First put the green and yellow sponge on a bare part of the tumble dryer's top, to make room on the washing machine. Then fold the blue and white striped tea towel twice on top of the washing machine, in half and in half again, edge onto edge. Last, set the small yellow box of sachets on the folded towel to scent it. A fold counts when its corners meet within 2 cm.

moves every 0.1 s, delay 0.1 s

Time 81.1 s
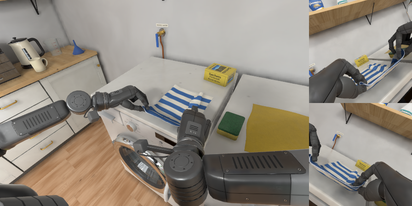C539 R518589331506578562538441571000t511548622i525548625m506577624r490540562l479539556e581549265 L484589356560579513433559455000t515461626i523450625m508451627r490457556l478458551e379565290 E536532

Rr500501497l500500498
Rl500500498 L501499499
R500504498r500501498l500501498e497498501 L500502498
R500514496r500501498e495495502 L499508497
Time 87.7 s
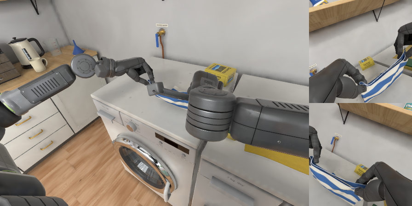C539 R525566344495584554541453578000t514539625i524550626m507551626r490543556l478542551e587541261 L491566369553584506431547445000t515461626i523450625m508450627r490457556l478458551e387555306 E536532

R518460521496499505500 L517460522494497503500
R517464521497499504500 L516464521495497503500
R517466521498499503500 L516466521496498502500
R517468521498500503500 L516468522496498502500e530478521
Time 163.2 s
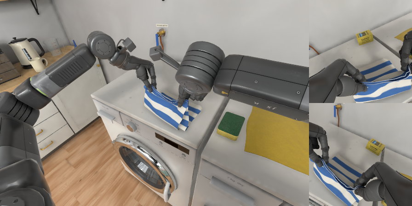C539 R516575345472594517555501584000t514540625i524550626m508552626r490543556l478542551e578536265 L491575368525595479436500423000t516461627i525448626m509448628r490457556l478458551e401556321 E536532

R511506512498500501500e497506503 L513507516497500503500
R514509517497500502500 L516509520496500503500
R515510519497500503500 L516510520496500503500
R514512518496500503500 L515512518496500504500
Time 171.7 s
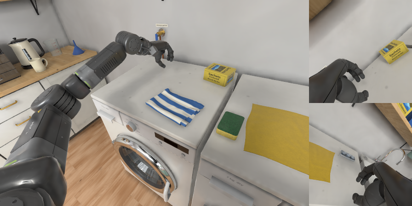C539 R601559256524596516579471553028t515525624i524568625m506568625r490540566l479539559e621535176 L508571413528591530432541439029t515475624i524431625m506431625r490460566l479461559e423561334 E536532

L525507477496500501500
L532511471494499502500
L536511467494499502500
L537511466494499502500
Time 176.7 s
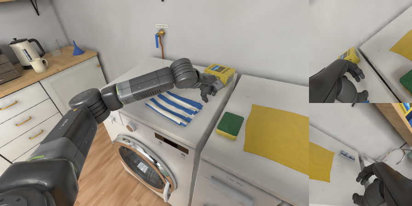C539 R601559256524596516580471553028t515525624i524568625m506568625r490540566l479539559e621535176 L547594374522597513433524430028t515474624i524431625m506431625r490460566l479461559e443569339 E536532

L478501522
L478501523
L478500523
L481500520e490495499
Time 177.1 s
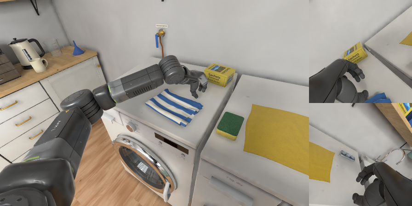C539 R601559256524596516580471553028t515525624i524568625m506568625r490540566l479539559e621535176 L539595383522597513433524430028t515474624i524431625m506431625r490460566l479461559e437568338 E536532

L485500516
L492499508
L497500502
L500499499
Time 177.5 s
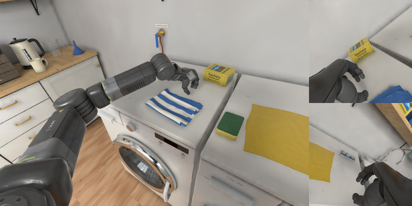C539 R601559256524596516580471553028t515525624i524568625m506568625r490540566l479539559e621535176 L533595390522597513433524430028t515474624i524431625m506431625r490460566l479461559e434567337 E536532

hold
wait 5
L500504493
L500509488
L500510490
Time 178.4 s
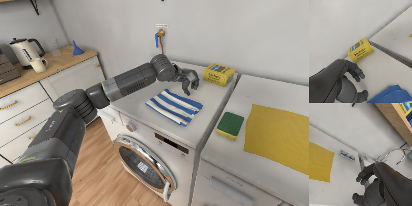C539 R601559256524596516580471553028t515525624i524568625m506568625r490540566l479539559e621535176 L533596389522597513433524430028t515474624i524431625m506431625r490460566l479461559e433567337 E536532

L500507495
L499505498
L499505499
L497502501
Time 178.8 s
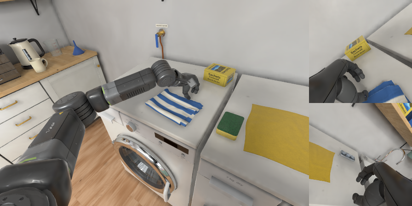C539 R601559256524596516580471553028t515525624i524568625m506568625r490540566l479539559e621535176 L533600386522597513432524430028t515474624i524431625m506431625r490460566l479461559e432569336 E536532

L496500502
L495500503t500501501
L495500503
L495500503
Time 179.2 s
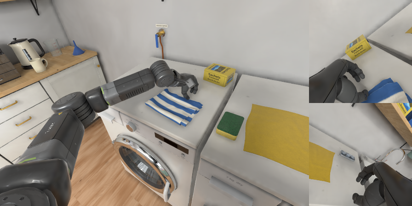C539 R601559256524596516580471553028t515525624i524568625m506568625r490540566l479539559e621535176 L532600387522597513432524430027t516473624i524431625m506431625r490460566l479461559e432569336 E536532

L496500503t499502500
L497500502t499503500
hold
Lt499504501
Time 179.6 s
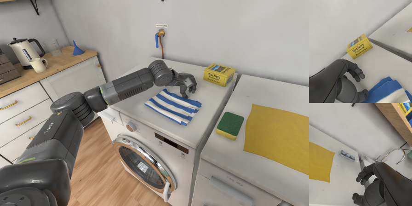C539 R601559256524596516580471553028t515525624i524568625m506568625r490540566l479539559e621535176 L531600389522597513433524430027t516473624i524431625m506431625r490460566l479461559e431569336 E536532

hold
L500499499t498504501
L500494498
L501488497t499500500i500502500m500502500
L504487492498499501500t501495499i500501500
L508490486495498503500t501497499i500501500
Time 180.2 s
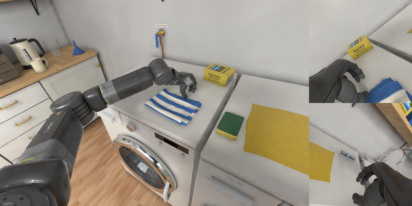C539 R601559256524596516580471553028t515525624i524568625m506568625r490540566l479539559e621535176 L531598388522597513433524430029t514476625i524432625m506432625r490460566l479461559e431568336 E536532

L512495480494498504500t501496499i500501500
L515497477493498505500t500501500
L515499475492497505500
L515499475492497505500e519494504
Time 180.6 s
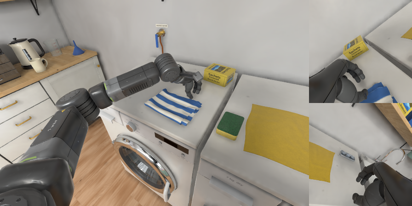C539 R601559256524596516580471553028t515525624i524568625m506568625r490540566l479539559e621535176 L535596381516599505434515427023t515472624i524433625m506433625r490460566l479461559e437567338 E536532

L511501479494498504500
L508502484496499502500
L504504487
L502505490
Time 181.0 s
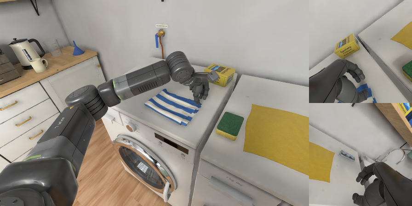C539 R601559256524596516580471553028t515525624i524568625m506568625r490540566l479539559e621535176 L540597373511599497436505424025t515473624i524434625m506433625r490460566l479461559e443566339 E536532

L500503494
hold
hold
hold
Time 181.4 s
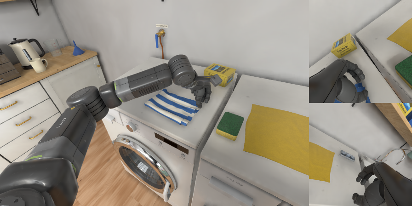C539 R601559256524596516580471553028t515525624i524568625m506568625r490540566l479539559e621535176 L541599369511599496436504424025t515473624i524434625m506433625r490460566l479461559e443567339 E536532

hold
hold
L499499500
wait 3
L498502499500498500500
L498505499500497500500
L499507499500497500500
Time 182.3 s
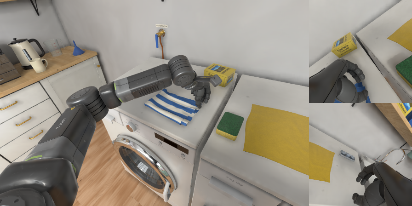C539 R601559256524596516580471553028t515525624i524568625m506568625r490540566l479539559e621535176 L541599369511599496437504422025t515473624i524434625m506433625r490460566l479461559e443567339 E536532

L499506499500497500500
L499503499
L499500499500499500500
hold
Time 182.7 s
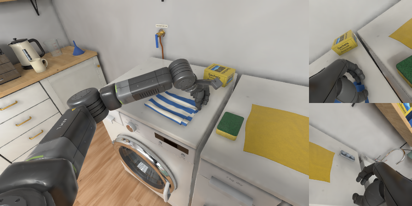C539 R601559256524596516580471553028t515525624i524568625m506568625r490540566l479539559e621535176 L540602369511599497440504420024t515473624i524434625m506433625r490460566l479461559e443568339 E536532

Lt500495499i500502499m500502499r500500499
Lt501490498i499505499m500505498r500500497l500500498
Lt501485496i499507498m500507497
Lt501488496i499506498m500506498r500500497l501500497
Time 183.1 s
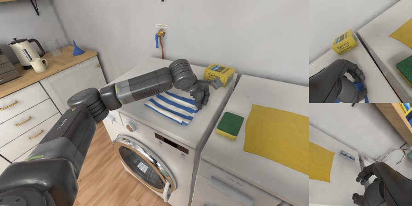C539 R601559256524596516580471553028t515525624i524568625m506568625r490540566l479539559e621535176 L540602369511599496440504420014t516466623i523437624m506437624r490460564l479461558e443568339 E536532

Lt501492497i500505499m500505499r500500497
Lt500496499r500500497l501500498
Li500502500m500502500r500500497l500500498
L500499500t500498500i500502500m500502500r500500497l500500498
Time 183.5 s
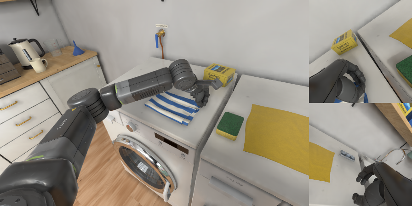C539 R601559256524596516580471553028t515525624i524568625m506568625r490540566l479539559e621535176 L540602369511599497440504420000t516456619i523443623m506442622r491460561l479461555e443568339 E536532

Lt500498500i500502500m500502500l500500498
Lt500499500r500499498l500499498
Lt500501501i500501500l500499498
Lt500503502i500500501m500500501
Lt499505503i500499501m500499502r499499499l500499499
Lt499506502i500498501m500498502r499498500l500499500
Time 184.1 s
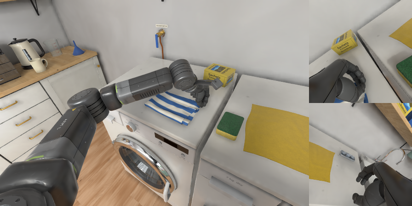C539 R601559256524596516580471553028t515525624i524568625m506568625r490540566l479539559e621535176 L541602369511599497440504420000t516457621i523444624m506444623r491459557l479460552e443568339 E536532

L499499499i500499501r499499501l500500502
Lt500503501r500500503l500501503
Lt500502501r500501503
Lt500502501r500501503l501501503
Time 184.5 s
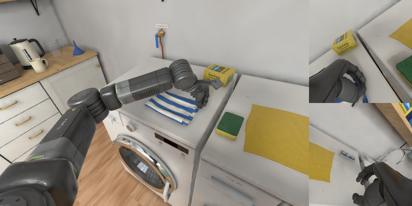C539 R601559256524596516580471553028t515525624i524568625m506568625r490540566l479539559e621535176 L541602369511599497440504420004t515462623i523442625m506443624r490458559l478459553e443568339 E536532

Li501499500r500501503
L499497500r500500503l501501502
L499494500r500500502l500500502
L499492499t500503501i500499500m500498501
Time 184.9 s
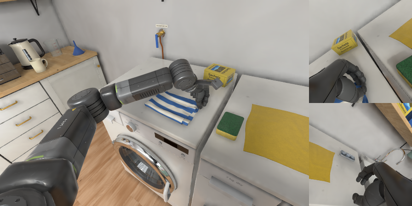C539 R601559256524596516580471553028t515525624i524568625m506568625r490540566l479539559e621535176 L540602369511599497440504420006t515463624i524442625m506443624r490459562l479461556e443568339 E536532

L500493499t500506501i500495501m500494501r500500502l500500502
L500495499t500509500i500491500m500491500r500500502
L499495499t500508500i500492500m500491500r500500502
L499491501l500500501
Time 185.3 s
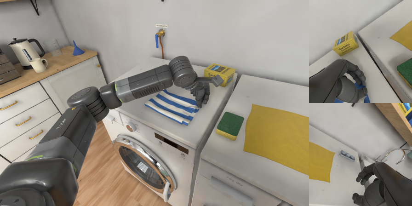C539 R601559256524596516580471553028t515525624i524568625m506568625r490540566l479539559e621535176 L541599369511599497440504420017t515469625i524437626m506437625r490459565l479461559e443567339 E536532

L499486504t500503500i500498500
L499486510503502499500
L497490516506504497500
L496496522508505495500
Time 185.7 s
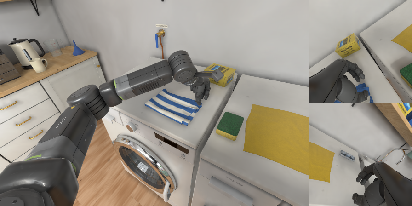C539 R601559256524596516580471553028t515525624i524568625m506568625r490540566l479539559e621535176 L540595371511599498439505421028t515474624i524432625m506431625r490459566l478461560e443565339 E536532

L495498526510506494500
L495499525510506494500
L496499519508505495500
L498499510505502497500
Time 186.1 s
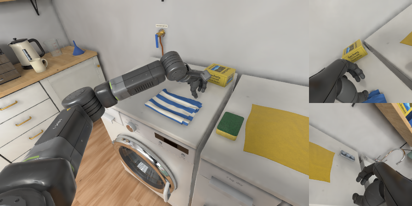C539 R601559256524596516580471553028t515525624i524568625m506568625r490540566l479539559e621535176 L539594382519598509434520428028t515475624i524432625m506431625r490459566l478461560e439567338 E536532

L499498503
hold
hold
hold
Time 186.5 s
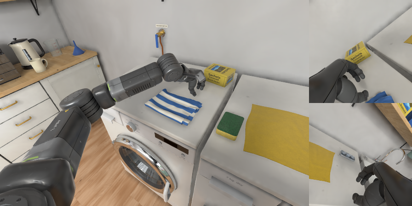C539 R601559256524596516580471553028t515525624i524568625m506568625r490540566l479539559e621535176 L539594385522597513433524430028t515475624i524432625m506431625r490459566l478461560e438568338 E536532

hold
hold
L500499499
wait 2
L499498490t500501500i500499500m500499500e496497500
L498497480t500507500i500493500m500494500
L497496475t500512500i500488500m500488500
L497496474t500514500i500486500m500486500
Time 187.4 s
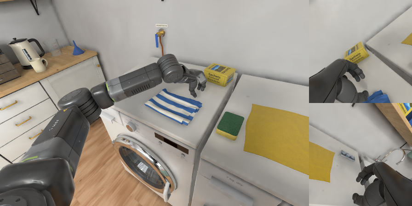C539 R601559256524596516580471553028t515525624i524568625m506568625r490540566l479539559e621535176 L539594381522597513433525430032t515477624i524430625m506429625r490459566l478461560e436567337 E536532

L497498478
L497501483
L498505490499501500500
L499508494
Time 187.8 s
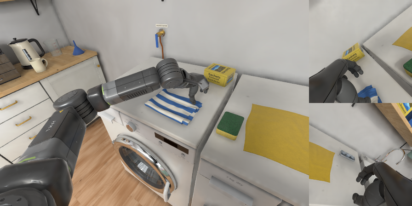C539 R601559256524596516580471553028t515525624i524568625m506568625r490540566l479539559e621535176 L538593372522597513433525430059t515490624i524416625m506416625r490459566l478461560e433567337 E536532

L500507497
L500506499
L500505500
L499505500
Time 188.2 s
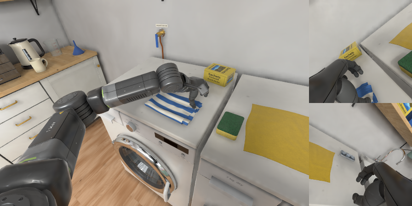C539 R601559256524596516580471553028t515525624i524568625m506568625r490540566l479539559e621535176 L538596371522597512432524430059t515490624i524416625m506416625r490459566l478461560e433569336 E536532

L499503500
hold
hold
hold
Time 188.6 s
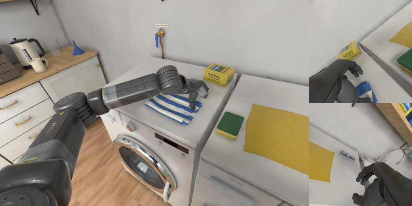C539 R601559256524596516580471553028t515525624i524568625m506568625r490540566l479539559e621535176 L538598371522597512432524430059t515490624i524416625m506416625r490459566l478461560e433569336 E536532

L499490498
L497483495
L492485485
L487493475e485495497
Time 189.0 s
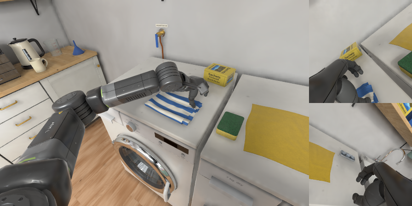C539 R601559256524596516580471553028t515525624i524568625m506568625r490540566l479539559e621535176 L537594370522597512432524430060t515490624i524416625m506416625r490459566l478461560e432568336 E536532

L484497470e482496495
L483499470e483497494
L487502476500500500500
L491505483
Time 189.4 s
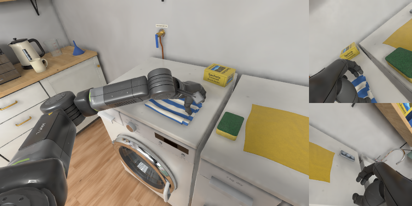C539 R602559256524596516580471553028t515525624i524568625m506568625r490540566l479539559e621535176 L531594358522597513433525430060t515490624i524416625m506416625r490459566l478461560e426567335 E536532

L495507490
L497508493
L497508495
L497506495
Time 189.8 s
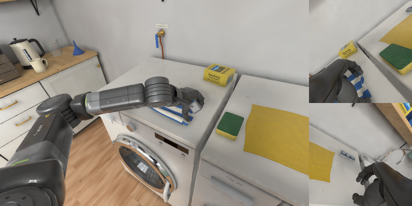C539 R602559256524596516580471553028t515525624i524568625m506568625r490540566l479539559e621535176 L529597354522597513433525430060t515490624i524416625m506416625r490459566l478461560e423568333 E536532

L496503496
L496501496
L496499495
L496499495
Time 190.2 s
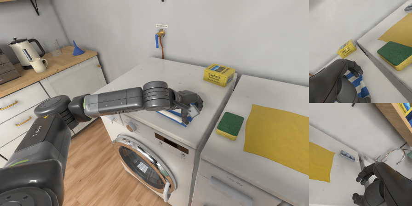C539 R602559256524596516580471553028t515525624i524568625m506568625r490540566l479539559e621535176 L527599353522597513433524430060t515490624i524416625m506416625r490459566l478461560e421569333 E536532

L496499495
L496499495
hold
hold
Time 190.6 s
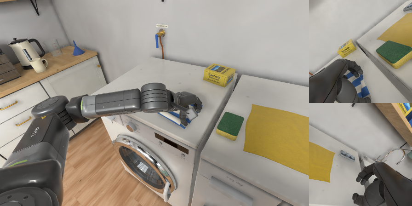C539 R602559256524596516580471553028t515525624i524568625m506568625r490540566l479539559e621535176 L526599351522597513433524430059t515490624i524416625m506416625r490459566l478461560e420568332 E536532

hold
L498491498t500495500i500505500m500505500
L498485499t500494500i500502500m500502500l501500499
L502485508t500497500i500502500l501500500
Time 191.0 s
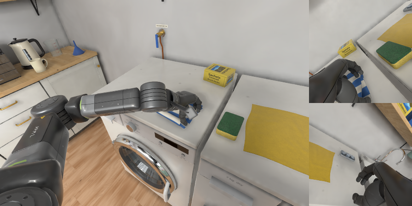C539 R602559256524596516580471553028t515525624i524568625m506568625r490540566l479539559e621535176 L526598351522597512432524430058t515489624i524417625m506417625r490459566l478461560e420568332 E536532

L506491519t500494500i500505500m500505500
L510495530t500490500i500511500m500511500
L513498536t500490500i500512500m500512500
L514499537t500497500i500502500m500502500e517499507
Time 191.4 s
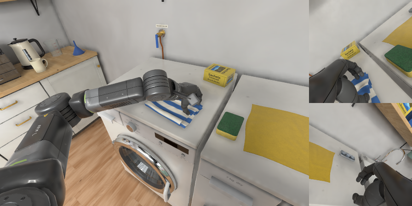C539 R602559256524596516580471553028t515525624i524568625m506568625r490540566l479539559e621535176 L528594358522597512432524430043t515481624i524424625m506423625r490459566l479461560e423567334 E536532

L514499537t501490498i499504499m500504499r500500498l500500498e518498507
L513499534t500498500i500502500m500503500r500501500l500501500e518499506
L511499531t500498499i500504499m500503499l500501500
L508501524t499503501i500500501m500501500r500500501l500500501
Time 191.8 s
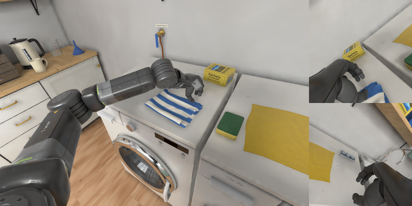C539 R601559256524596516579471553028t515525624i524568625m506568625r490540566l479539559e621535176 L535594375522597512432524430027t515473624i524431625m506431625r490460565l479461559e430567336 E536532

L506503516t500498500i500501500m500501500
L504505510t501492498i499503499m500504499r500499498l500499498
L503506507t500501500i500500499m500500501r500500501l501500500
L501504504i500499501r500500501l500500501
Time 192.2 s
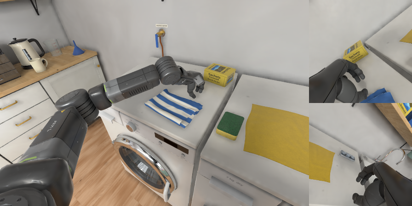C539 R601559256524596516580471553028t515525624i524568625m506568625r490540566l479539559e621535176 L537596382522597512432524430021t516469623i523434625m506434624r490459565l479461558e435567337 E536532

Ll500500501
hold
hold
L499502499
L498506499
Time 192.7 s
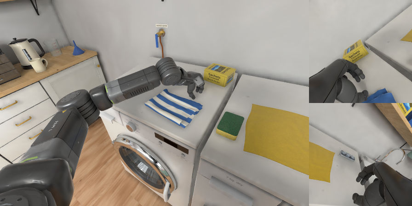C539 R601559256524596516580471553028t515525624i524568625m506568625r490540566l479539559e621535176 L538596383522597512432524430028t515475624i523432626m506432626r490460566l478461560e435568337 E536532

L498508499
L498508499
L497505500
L496502501
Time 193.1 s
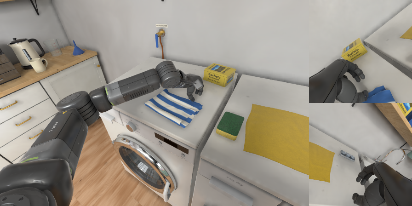C539 R601559256524596516580471553028t515525624i524568625m506568625r490540566l479539559e621535176 L537600382522597512432524430028t515475624i523432626m506432626r490460566l478461560e435569337 E536532

L495501502
L494501502
L493500502
L493500502t499502501
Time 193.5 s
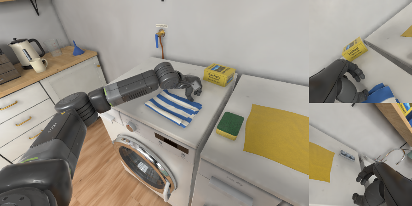C539 R601559256524596516580471553028t515525624i524568625m506568625r490540566l479539559e621535176 L536600383522597512432524430027t516473624i523432626m506432626r490460566l478461560e433570337 E536532

L494500502t499503501
L494500502
Lt498504501
hold
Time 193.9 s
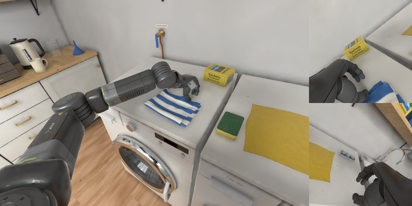C539 R601559256524596516580471553028t515525624i524568625m506568625r490540566l479539559e621535176 L533600384522597512432524430026t516473624i523432626m506432626r490460566l478461560e432569336 E536532

L499501500
Lt498504501
hold
L499497499
L499494499t498504500
L501489501t499504500
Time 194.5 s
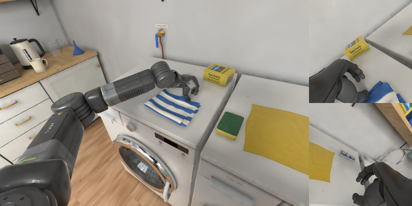C539 R601559256524596516580471553028t515525624i524568625m506568625r490540566l479539559e621535176 L533600385522597512432524430028t515474625i523432626m506432626r490460566l478461560e431569336 E536532

L503486502t500500499
L505484503t501498500
L506485504t501497500
L504489503t501498500
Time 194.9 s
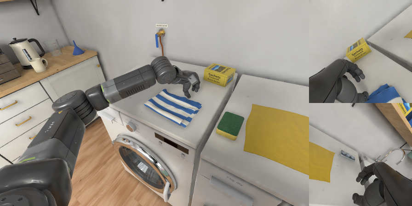C539 R601559256524596516579471553028t515525624i524568625m506568625r490540566l479539559e621535176 L534596385522597512432524430030t514477625i523432626m506432626r490460566l478461560e433568337 E536532

hold
L499498499
hold
L499499498t500502500i500498500m500498500
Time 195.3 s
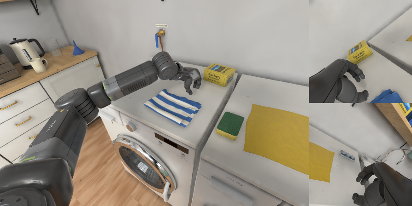C539 R601559256524596516580471553028t515525624i524568625m506568625r490540566l479539559e621535176 L535593386522597512432524430028t515475625i523432626m506432626r490460566l478461560e435567337 E536532

L499499490498500501500t500507500i500492500m500493500
L498499481496501502500t500513500i500487500m500488500e496495500
L497499474494502503500t500516500i500484500m500484500
L497500471494502503500t500518500i500483500m500483500
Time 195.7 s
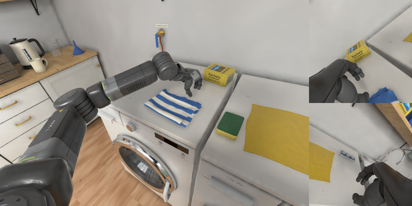C539 R601559256524596516580471553028t515525624i524568625m506568625r490540566l479539559e621535176 L535593382521597510432521430042t515481625i523424626m506425626r490460566l478461560e434566337 E536532

L497500470494502503500t500517499i500484499m500483499
L497500470493502504500
L497500470493503504500t500506500
L498500472494503503500
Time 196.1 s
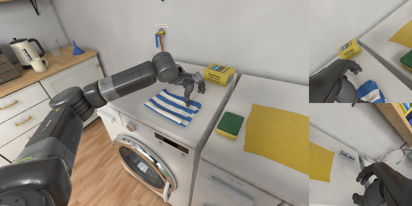C539 R601559256524596516580471553028t515525624i524568625m506568625r490540566l479539559e621535176 L533593370516599500429512430082t515502624i524404625m506404625r490460566l478461560e432565337 E536532

L497501477495502502500
L497503483496501502500
L498505488
L498506490
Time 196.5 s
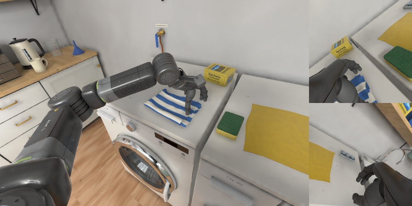C539 R601559256524596516580471553028t515525624i524568625m506568625r490540566l479539559e621535176 L532594360512599493427504432086t515504625i524403625m506403625r490460566l478461560e431565337 E536532

L498506491
L498506492
hold
hold
